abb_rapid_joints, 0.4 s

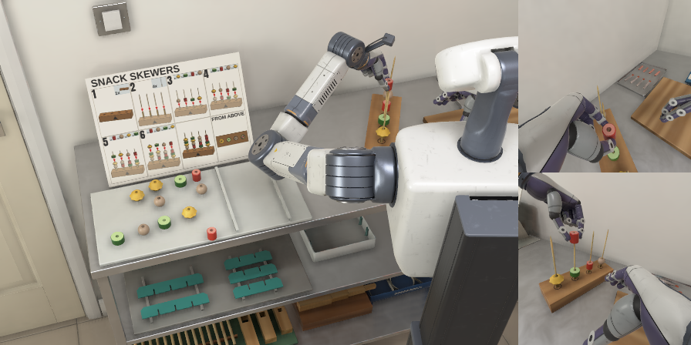R joints 74 56 -85 115 -117 36 -124, 536 -93 153, -3 48 -88, 94 32 14, 96, tips 15 -12 123, 21 106 124, 4 106 125, -13 107 122, -28 104 102. L joints 52 29 -35 99 57 -76 43, 611 71 208, -9 -50 -86, -98 19 -1, 10, tips 15 -29 125, 15 -62 126, 7 -45 64, -10 -42 58, -22 -41 52. Torso joints 729. Base. Camera -840 372 1261, 72 3 -69, 2 -100 -1
T_ROB_R: MoveAbsJ [74.0,56.2,-84.5,115.3,-117.3,36.3,-123.8], vmax, fine, tool0;
T_ROB_R: g_MoveTo 96.0;
T_ROB_R: Set_thumb [15.0,-12.0,123.1];
T_ROB_R: Set_index [21.1,105.7,124.2];
T_ROB_R: Set_middle [4.0,106.2,125.3];
T_ROB_R: Set_ring [-12.5,106.7,121.6];
T_ROB_R: Set_little [-28.1,104.4,102.2];
T_ROB_L: MoveAbsJ [51.6,28.6,-35.5,99.0,56.8,-76.4,43.1], vmax, fine, tool0;
T_ROB_L: g_MoveTo 9.6;
T_ROB_L: Set_thumb [15.0,-29.0,124.5];
T_ROB_L: Set_index [15.4,-62.2,125.7];
T_ROB_L: Set_middle [6.8,-45.0,64.5];
T_ROB_L: Set_ring [-10.5,-42.0,57.6];
T_ROB_L: Set_little [-21.8,-41.0,52.2];
Set_torso [729.3];
Set_base [0.0,0.0,0.0];

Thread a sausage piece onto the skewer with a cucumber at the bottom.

T_ROB_L: MoveAbsJ [50.8,28.5,-35.7,98.8,56.3,-75.6,42.8], vmax, fine, tool0;
T_ROB_L: g_MoveTo 0.0;
T_ROB_L: Set_thumb [16.0,-36.2,122.3];
T_ROB_L: Set_index [16.4,-55.1,123.9];
T_ROB_L: Set_middle [6.8,-45.0,64.3];
T_ROB_L: Set_ring [-10.7,-42.2,57.3];
T_ROB_L: Set_little [-21.3,-40.5,52.5];
Set_base [-0.1,-0.2,0.0];
